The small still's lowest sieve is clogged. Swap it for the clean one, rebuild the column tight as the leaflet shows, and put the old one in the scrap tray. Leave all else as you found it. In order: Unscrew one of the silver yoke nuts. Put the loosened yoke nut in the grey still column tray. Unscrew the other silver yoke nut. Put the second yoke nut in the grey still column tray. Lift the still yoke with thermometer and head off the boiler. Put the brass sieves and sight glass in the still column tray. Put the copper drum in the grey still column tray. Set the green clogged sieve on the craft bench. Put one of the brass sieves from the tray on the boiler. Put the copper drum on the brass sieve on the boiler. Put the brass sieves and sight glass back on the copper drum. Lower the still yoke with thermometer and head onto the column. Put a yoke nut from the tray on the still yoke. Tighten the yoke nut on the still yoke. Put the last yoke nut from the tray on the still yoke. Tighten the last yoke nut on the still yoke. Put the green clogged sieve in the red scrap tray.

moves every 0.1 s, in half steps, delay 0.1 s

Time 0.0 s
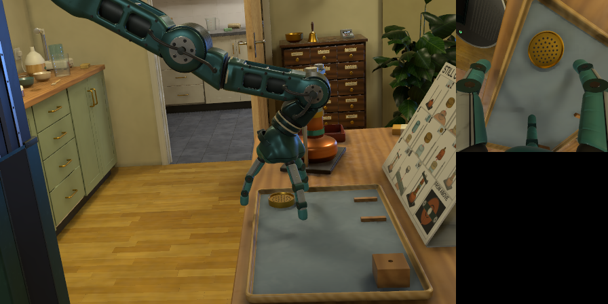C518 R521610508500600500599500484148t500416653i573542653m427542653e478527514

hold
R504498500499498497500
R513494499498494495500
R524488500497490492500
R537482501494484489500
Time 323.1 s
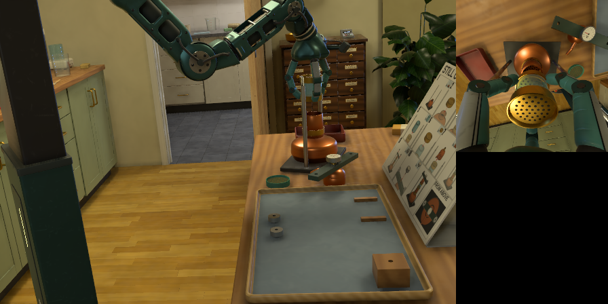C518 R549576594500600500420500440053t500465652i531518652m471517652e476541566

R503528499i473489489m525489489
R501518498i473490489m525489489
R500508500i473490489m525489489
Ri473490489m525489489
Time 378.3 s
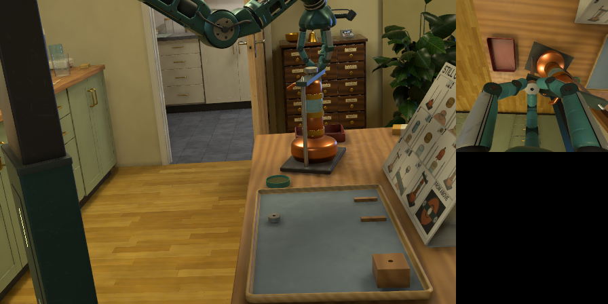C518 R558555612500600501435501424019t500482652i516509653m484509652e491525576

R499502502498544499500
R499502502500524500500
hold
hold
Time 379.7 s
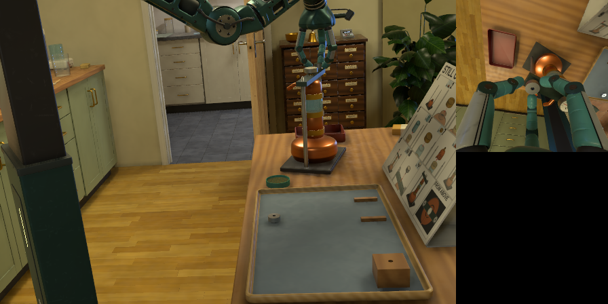C518 R558555612500600499489499401035t500474652i523513652m478513653e496519575

R500500500502390501500
R500500500502394501500
R502498501502412501500
R499498502500434500500
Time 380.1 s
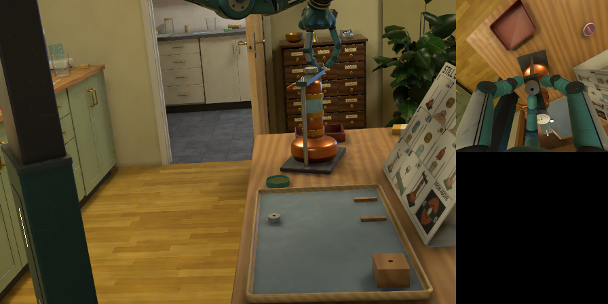C518 R558555612500600500550500413035t500474652i523513653m478513653e504503576

R499498502500464500500
R498500499
hold
hold
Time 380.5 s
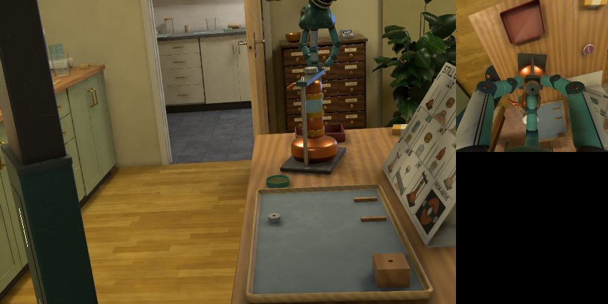C518 R558555612500600500563500422035t500474652i523513653m478513653e507496577

Rt500503500i497498500m503498500
Rt500505500i495497500m505497500
Rt500505500i495497500
Rt500505500i495497500m505497500
Rt500505500i495497500m505497500
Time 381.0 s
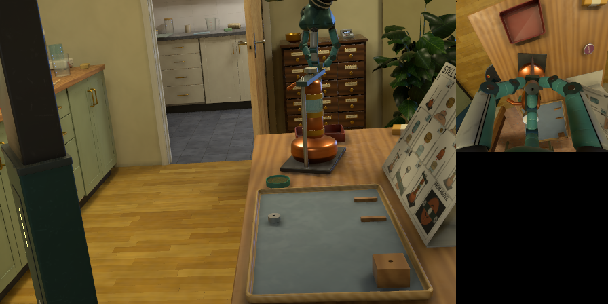C518 R558555612500600500563500422025t500479652i518511653m482510653e507496577

Rt500505500i497498499m505497499
R500500500500502500500t500502499i495497498m504498498
R500500500500514500500t500507496i489494494m510494494
R502500501500530500500t500512494i483490491m516491491
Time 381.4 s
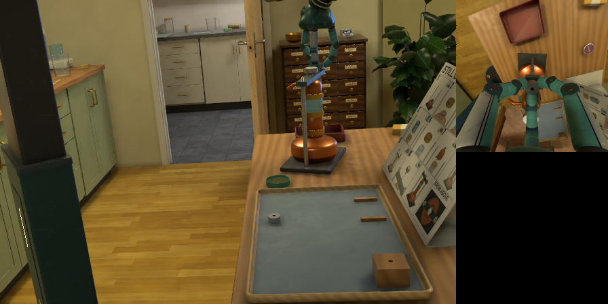C518 R558555612500600500557500418021t500482652i516509653m484509653e506498577

R499500502500550500500t500513494i482490490m518490490
R499498502500564500500
R499498502501572498500t500512494
R499500502501574498500
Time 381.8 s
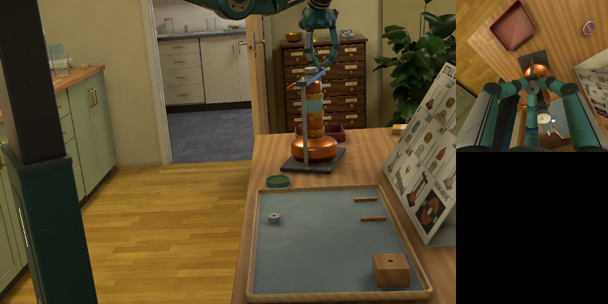C518 R558555612500600500521500402020t500482652i516509653m484509653e501511575

R498498499500574500500
R498498499500574500500
R500500500500572500500
R500500500500574500500
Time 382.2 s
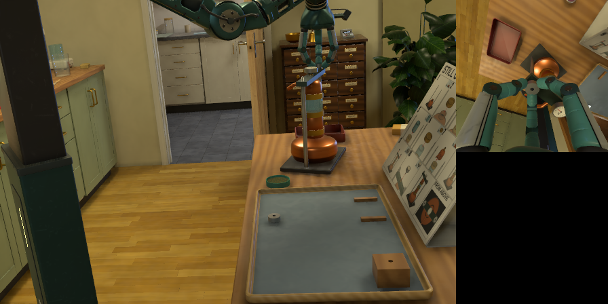C518 R558555612500600500469500405020t500482652i516509653m484509653e495521575

R497500501500574500500
R497500501500570500500
R499500502500558500500
R499500502500542500500
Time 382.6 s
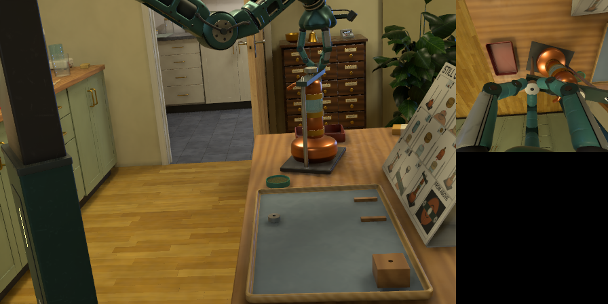C518 R558555612500600501425500434020t500482652i516509653m484509653e490525577

R499500502498524499500
hold
R499500502500500500500
hold
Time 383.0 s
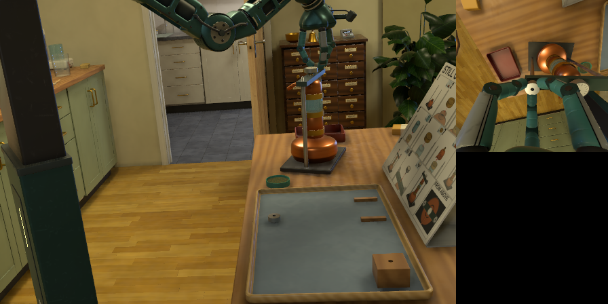C518 R558555612500600500421500439020t500482652i516509653m484509653e489526578

hold
Rt500509496i487493493m513493493
Rt500503499i495497498m504497498
Rt500499500i501500500m499500500
Rt500499500m499501500
Rt500498500i501501500m499501500
Rt500498500i501501500m498501500
Rt500494500i505503500m495503500
Rt500495500i505503499
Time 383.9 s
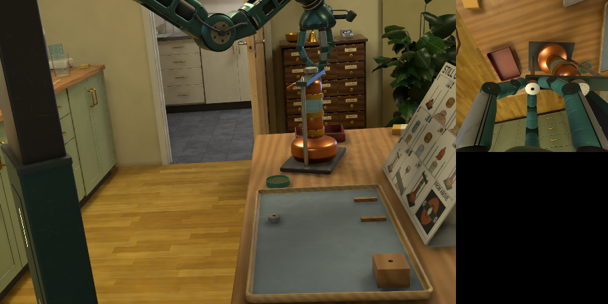C518 R558555612500600500421500438026t500479652i519511653m482510653e489526578

Ri504502499
Ri501501499
hold
hold
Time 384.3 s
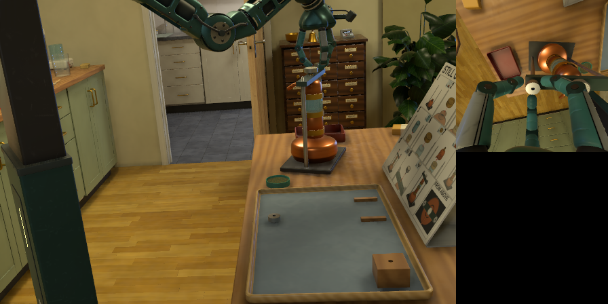C518 R558555612500600500421500438035t500475652i523513652m478513653e489526578

R500498500500496500500
R500498500500478500500
R501500498500456500500
R501500498500426500500
R501500498500404500500
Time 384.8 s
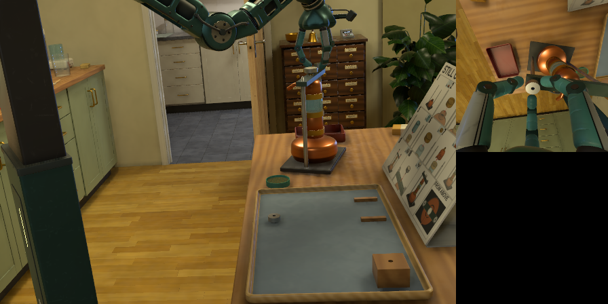C518 R558555612500600500436500423035t500475652i523513652m478513653e492524576

R503498499500392500500
R503500499500390500500
R502498501502388501500
R500498500502394501500
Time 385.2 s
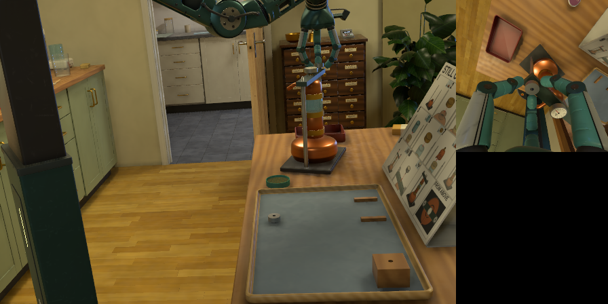C518 R558555612500600500518500402035t500475652i523513652m478513653e500512575

R500498500502412501500
R499500502500436500500
R499500502500464500500
hold
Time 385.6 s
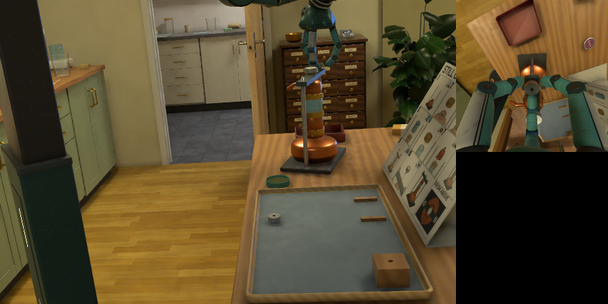C518 R558555612500600500561500421035t500475652i523513652m478513653e507496578

hold
hold
Rt500505500i496498500m505497499
hold
Rt500505500
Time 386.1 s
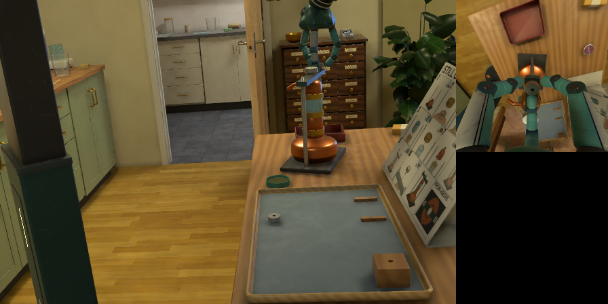C518 R558555612500600500563500422031t500477652i521512652m480512653e507495578

Rt500505500i496498500m504498500
Rt500505500i496498500m499500500
Rt500502500
R500500500500508500500t500499500i499499500
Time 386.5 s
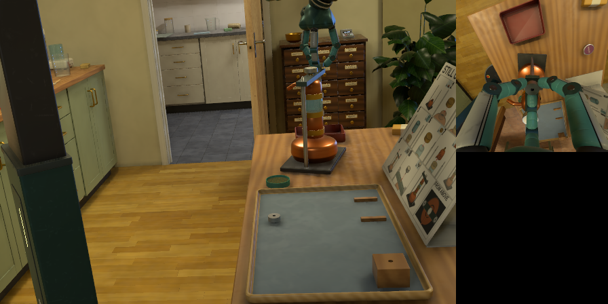C518 R558555612500600500563500422023t500482653i517510652m482511653e507495578

R501500498500522500500t500505497i494497497m507496497
R501500498500540500500t500510496i490494495m513493495
R501500498500558500500i491495495m511493495
R500500500500570500500t500510496i490494495m511493495
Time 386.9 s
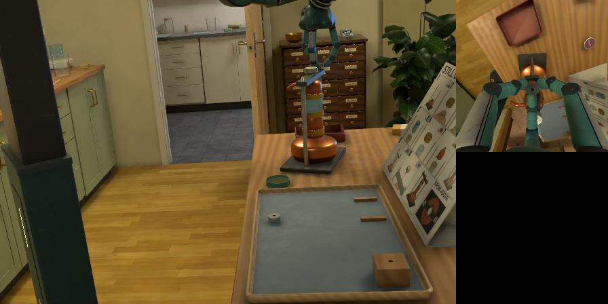C518 R558555612500600500546500411021t500482652i516509652m483510652e503506576

R500500500500574500500t500510495i489494494m512493494
R500500500500574500500
R498500499500572500500t500510495i489493494
R498500499501572498500m513492494
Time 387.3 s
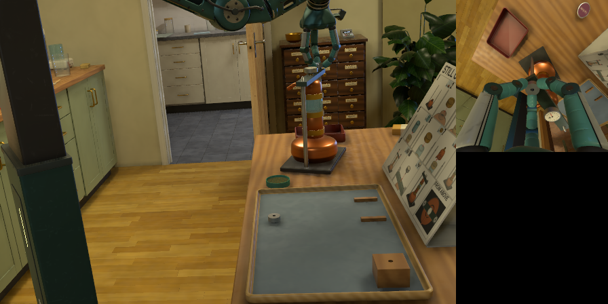C518 R558555612500600500495500400020t500483652i516509652m483510652e497518575

R498500499500574500500
R498500499500574500500t500511495i488492493m514492493
R498500499500572500500t500513494i486491492m515491492
R497500501500564500500i486491492m515491492
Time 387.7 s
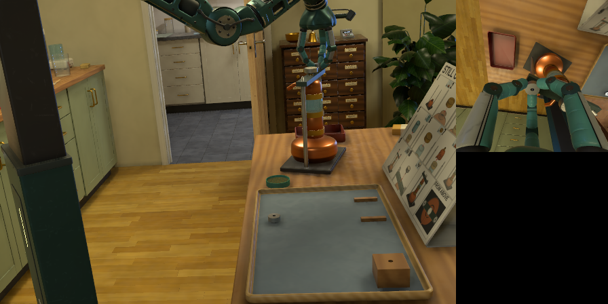C518 R558555612500600501440501420020t500483652i516509652m483510652e492524576

R497500501498552499500i486491492m515491492
R497500501498534499500i486491492m515491492
hold
hold
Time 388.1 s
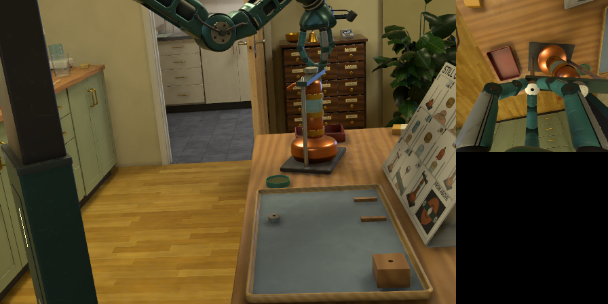C518 R558555612501600500421501439020t500483652i516509652m484509652e489526578

hold
Rt500507497i493495496m508495496
Rt500501500i499500500m501500500
Rt500499500i501500500m499500500
Rt500498500i501501500m499501500
Ri501501500m498501500
R500500500t500498500i502501500m497502500
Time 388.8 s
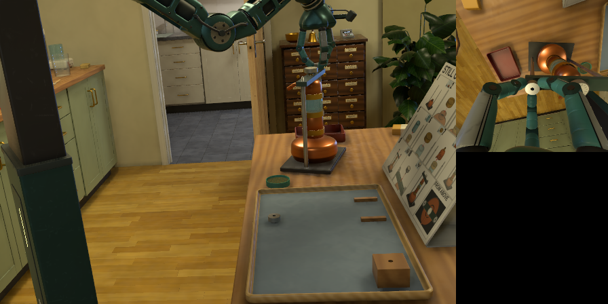C518 R558555612500600500421500438025t500480653i518511652m482511652e489526578

Rt500494500i505503500m496502500
hold
Ri502501500
Rm499501500
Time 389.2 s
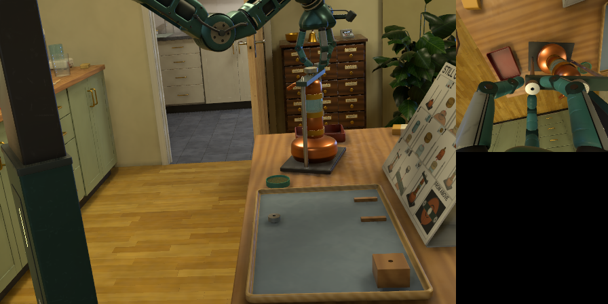C518 R558555612500600500421500438034t500474653i522513652m478513652e489526578

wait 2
R500498500500488500500
R500500500500468500500i501500500
R500500500500440500500
R500500500500414500500
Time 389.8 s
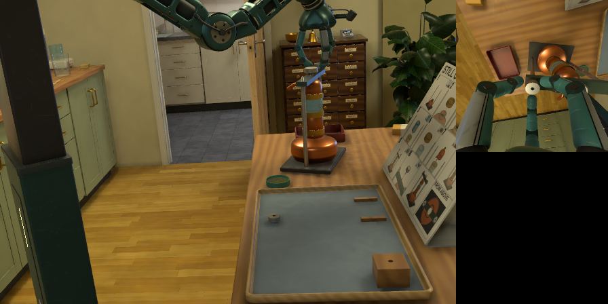C518 R558555612500600500432500427035t500474653i522513652m478513652e491524576

R501500498500396500500
R501500498502390501500
R503500499502390501500
R502498501502390501500
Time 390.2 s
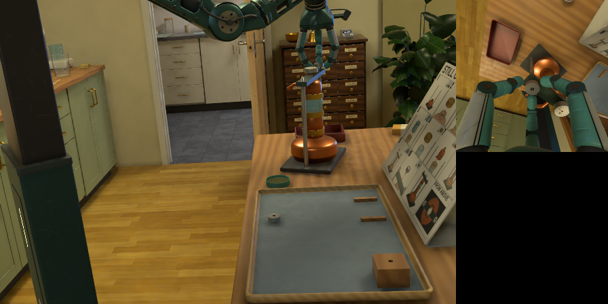C518 R558555612500600500508500400035t500474653i522513652m478513652e499515575

R500498500500402500500
R500498500500424500500
R499500502500450500500
R498498499500476500500
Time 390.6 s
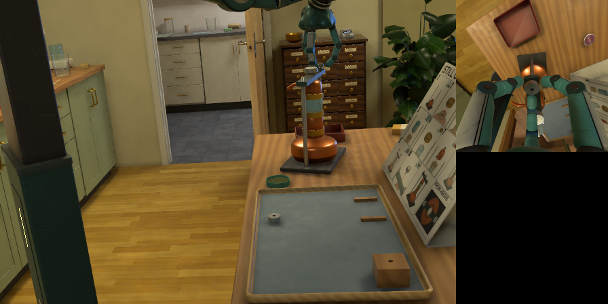C518 R558555612500600500558500419035t500474653i522513652m478513652e506497577

R498500499
hold
hold
Rt500505500i496498500m504498500
hold
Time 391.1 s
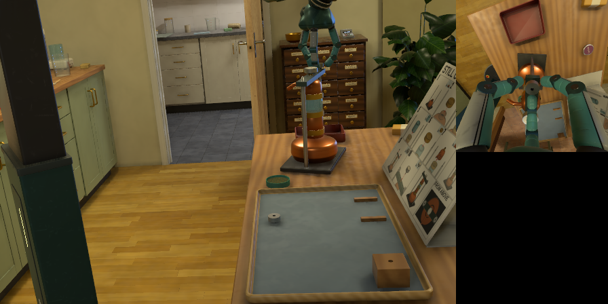C518 R558555612500600500563500422034t500475653i522513652m478512652e506496577

Rt500505500m504498500
Rt500505500i496498500m504498500
Rt500505500i496498500m504498500
Rt500505500i496498500m504498500
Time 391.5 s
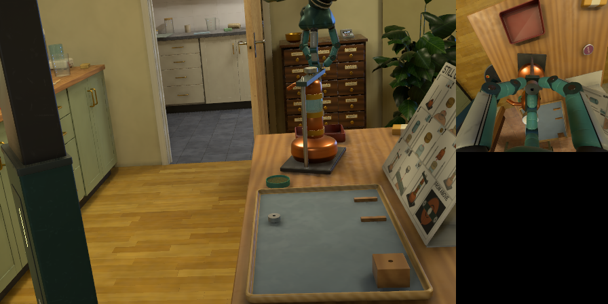C518 R558555612500600500563500422023t500481653i518510652m482510653e506496577

Rt500502499i499499499m502499499
Rt500506497i493496496m508496496
Rt500511494i487492493m514492492
Rt500514493i484491491m517490490
R500500500500508500500m516491491
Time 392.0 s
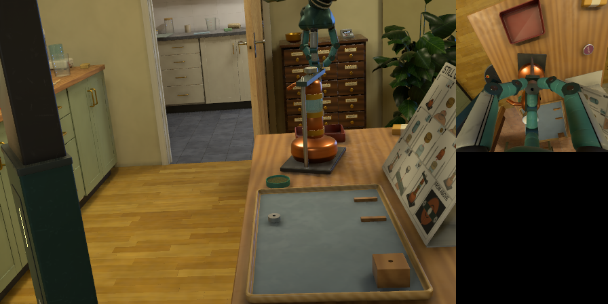C518 R558555612500600500563500422020t500483652i516509652m484509652e506496577

R500498500500522500500
R500498500500540500500
R500500500500558500500
R501500498500570500500
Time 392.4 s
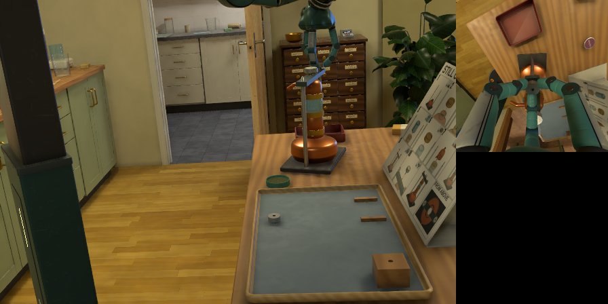C518 R558555612500600500540500408020t500483652i516509651m484509652e503506576

R501498498500574500500
R500500500500574500500
R500500500500574500500
R499500497501572498500
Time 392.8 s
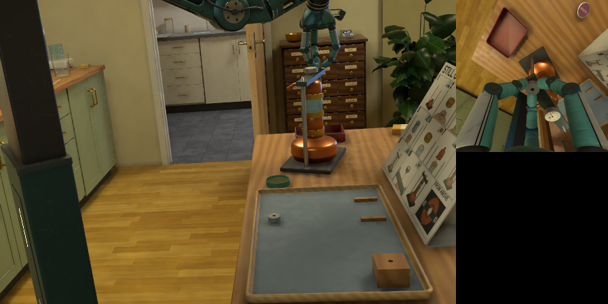C518 R558555612500600500495500400020t500483652i516509651m484509652e497518575

R499500497501574498500
R498500499500574500500
R498500499500572500500
R498500499500564500500
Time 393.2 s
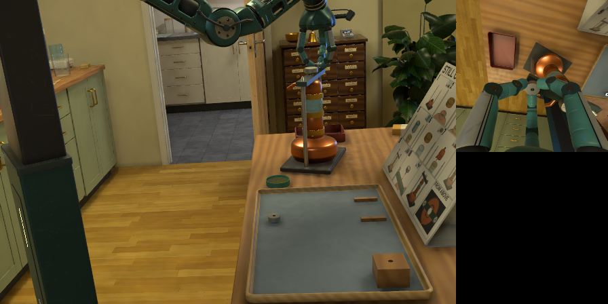C518 R558555612500600501440501420020t500483652i516509651m484509652e491524576

R498500499500552500500
R500500500500534500500
hold
hold
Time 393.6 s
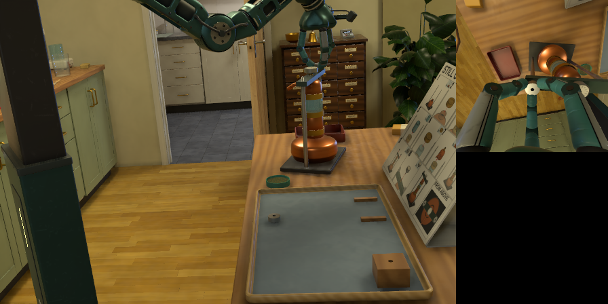C518 R558555612500600501421501439020t500483652i516509651m484509652e489526577

hold
Rt500506497i492496496m508495496
R498500499t500499500i499500500m501500500
Ri501500500m499500500
Rt500499500i501501500m499501500
Rt500499500i502501500m498501500
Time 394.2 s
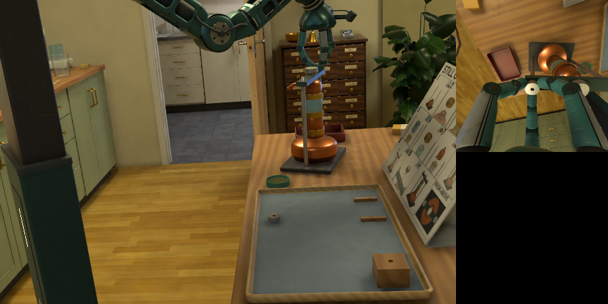C518 R558555612501600501421501438024t500480653i518510652m482510652e489526577

Rt500498500i502501500m498501500
Rt500493500i505503500m495503500
Ri504502500m497502500
Rt500496500
hold
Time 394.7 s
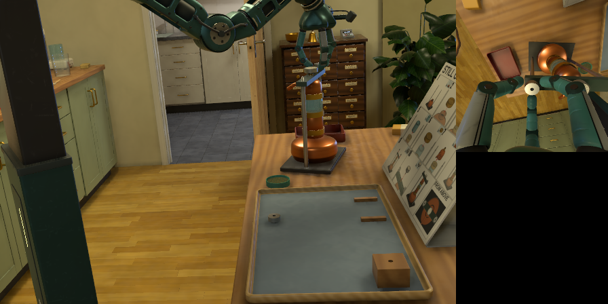C518 R558555612501600501421501438035t500474653i522513652m478512652e489526577

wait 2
R500498500500488500500
R500498500500468500500
R500500500499440502500
R500500500499414502500
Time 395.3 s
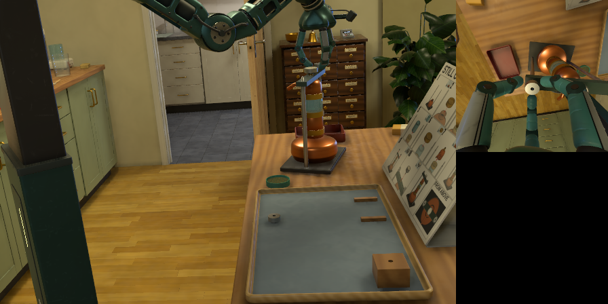C518 R558555612500600500432500427035t500474653i522513652m478512652e491525576

R501500498500396500500
R501498498501390498500
R502498501502390501500
R502500501502390501500
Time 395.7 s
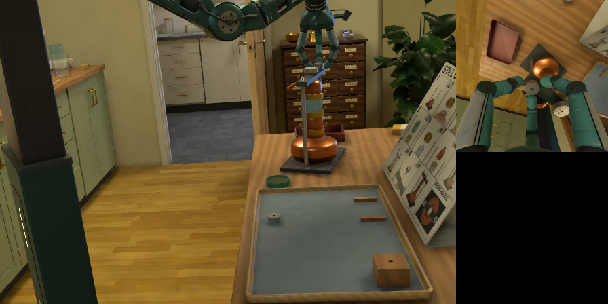C518 R558555612501600500499500400035t500474653i522513652m478512652e499514575

R500500500502402501500
R500500500500422500500
R499498502500450500500
R500498500500478500500
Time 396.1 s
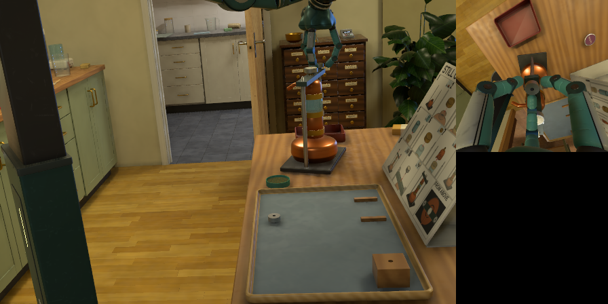C518 R558555612500600500561500421035t500474653i522513652m478512652e506497577

hold
hold
hold
R500500500t500506500i497498501m504498501
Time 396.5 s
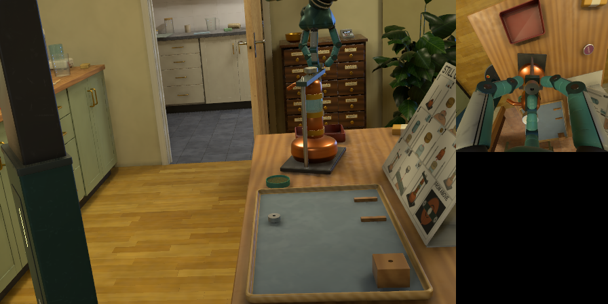C518 R558555612500600500563500422035t500474653i522513652m478512652e507495577

Rm504498501
Rt500506500i496498500m504497500
Rt500506500i495497500m506497500
Rt500505500i495497500m506497500
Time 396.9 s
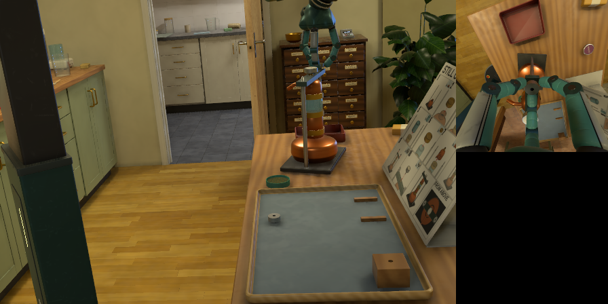C518 R558555612500600500563500422023t500481653i518510653m483510654e507496577

Rt500501500i495497500m501499500
R500500500500508500500t500504498i497498498m505497497
R500502500500522500500t500509496i491495495m511493494
R500502500500540500500t500512495i488493493m515491492
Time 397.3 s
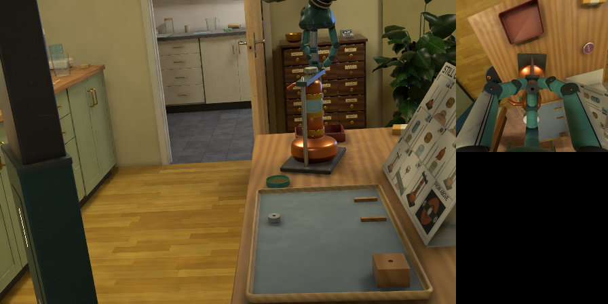C518 R558555612500600500557500418021t500482653i517510653m483510653e506499577

R500500500500558500500m514492493
R500500500500568500500t500511495i488493494m515491492
R500500500500574500500i489493494m514492493
R500500500500574500500
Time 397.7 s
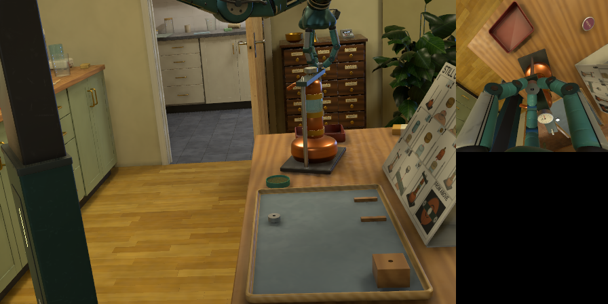C518 R558555612500600500508500400020t500482653i516509652m484509653e500513575

R500500500500574500500
R500500500501572498500
R500502500501574498500
R498502499500574500500
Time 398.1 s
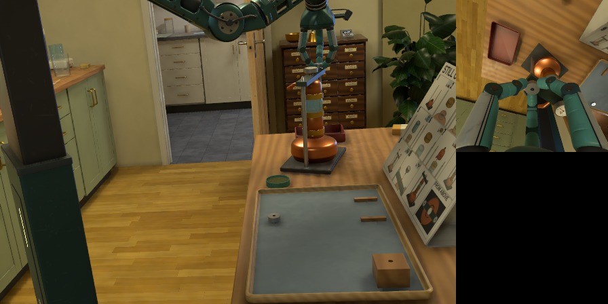C518 R558555612500600501463501407020t500483653i516509652m484509653e494522575

R498500499500574500500i488493494m514491492
R498502499500564500500t500512494i486492492m516490491
R499500502500550500500t500514493i485491491m517490490
R499500502498532499500t500512495i486492493m515491492
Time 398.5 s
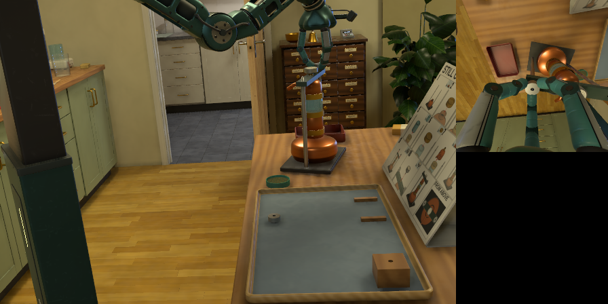C518 R558555612500600501425501433020t500483652i516509652m484509653e490526577

R500500500498516499500t500513494i485491492m517490490
Rt500510495i489493494m513492493
hold
hold
Rt500505498i494497497m507496497
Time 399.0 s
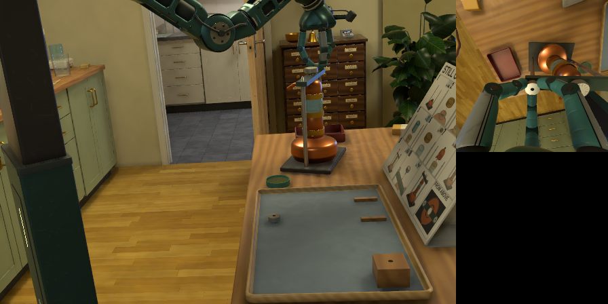C518 R558555612501600500421501439022t500481653i517510652m483510653e489526578

Rt500500501i499500500m501500500
Rt500499500i501500500m499500500
R498500499t500499500i501501500m499501500
Rt500498499i502501499m498501499
Rt500498499m498501499
Rt500493499i505503500m495503499
Rt500494500i504502501
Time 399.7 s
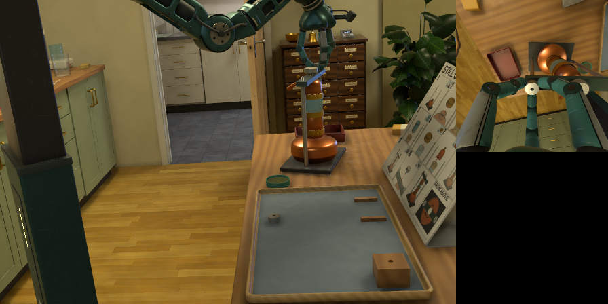C518 R558555612501600500421501439027t500479652i519511652m481511652e489526578

Rt500496500m497502500
hold
hold
hold
R500500500500488500500
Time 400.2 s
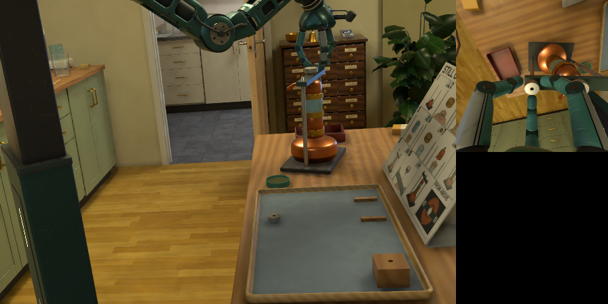C518 R558555612501600500421501438035t500474652i522513653m478513652e489526578

R500500500500466500500
R500500500499440502500
R500500500499412502500
R503500499500396500500
